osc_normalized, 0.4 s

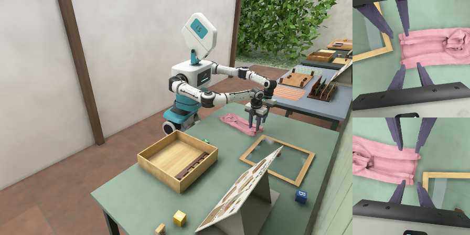R 583 -86 65, 3 13 -99, 97 -24 0, 40. L 588 35 69, -5 -14 -99, -97 24 1, 40. Base. Camera 860 -1332 801, -52 70 -48, 81 59 -3

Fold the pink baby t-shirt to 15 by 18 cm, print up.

[0.002, 0.039, -0.022, 0.000, 0.000, 0.000, 0.38, 0.129, -0.035, -0.042, 0.000, 0.000, 0.000, 0.38, 0.000, 0.000, 0.000]
